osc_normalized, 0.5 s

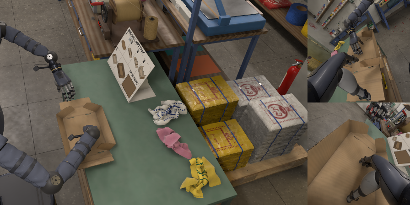R 504 -63 855, 1 4 -100, 8 100 4, 96, tips 15 -11 123, 21 106 124, 4 105 126, -12 107 122, -28 105 102. L 434 218 952, 6 -22 -97, -28 93 -23, 96, tips 15 12 123, 21 -103 125, 4 -106 125, -13 -107 122, -28 -104 102. Base. Camera 313 -1116 2270, 33 62 -72, 93 -36 11

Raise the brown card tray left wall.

[0.000, 0.000, 0.000, 0.000, 0.000, 0.000, -0.80, 0.000, 0.000, 0.000, 0.000, 0.000, 0.000, -0.001, 0.013, 0.001, 0.000, 0.000, 0.000, 0.000, 0.000, 0.000, -0.056, 0.198, -0.143, -0.581, -0.118, -0.245, -1.00, 0.000, 0.000, 0.000, 0.000, 0.000, 0.000, 0.000, 0.000, 0.000, 0.000, 0.000, 0.000, 0.000, 0.000, 0.000, 0.000, 0.000, 0.000]
